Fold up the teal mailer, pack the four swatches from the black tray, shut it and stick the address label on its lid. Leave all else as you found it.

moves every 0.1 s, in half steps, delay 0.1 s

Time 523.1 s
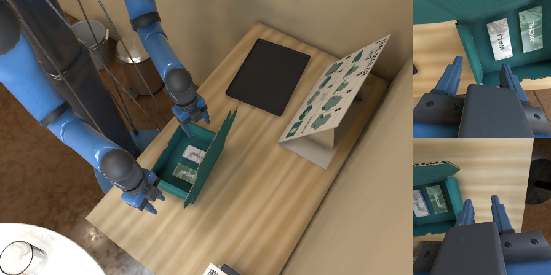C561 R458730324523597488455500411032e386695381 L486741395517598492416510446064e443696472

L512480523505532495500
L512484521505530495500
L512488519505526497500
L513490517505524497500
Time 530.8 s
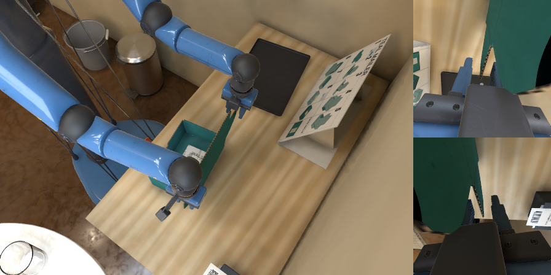C561 R479730327491600504589510455028e413677362 L516730400492600504411491545029e458674447

R500498500500500500494 L500500500500500500494
R500500500500500500494
R500500502500500500494 L500500500500500500494
R500498502500500500494
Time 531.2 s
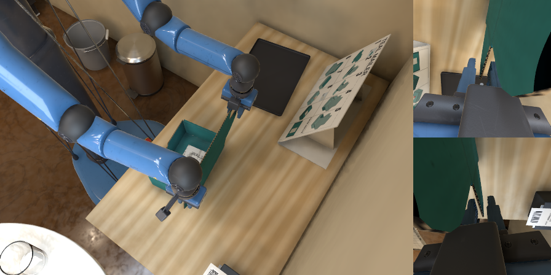C561 R479730327491600504589510455016e413677362 L516730400492600504411491545017e458674447

R498498500500500500494 L500498502500500500494
R498500500500500500495
R500500500500500500497 L498500500500500500496
R500500500500500500497
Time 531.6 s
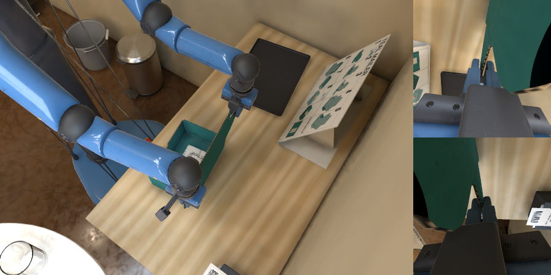C561 R479730327491600504589510455006e413677361 L516730400492600504411491545006e458674447

L498500500500500500497
hold
L498500500500498500500
R495498505498514500504 L493500503500486500504
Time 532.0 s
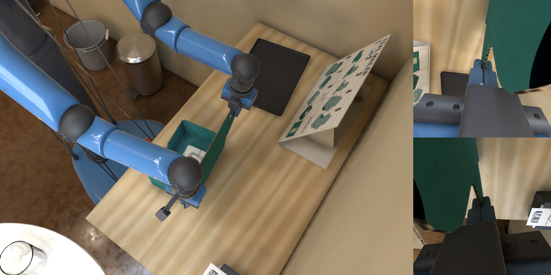C561 R479730327491600504589510455005e413677362 L516730400492600504411491544005e458674447

R488496508496528499500 L487498503500474498500
R486496509498532500500 L483498505502468498500
R483498511498532502500 L481498504502466498500
R485500513498534502504 L483498505502466498500
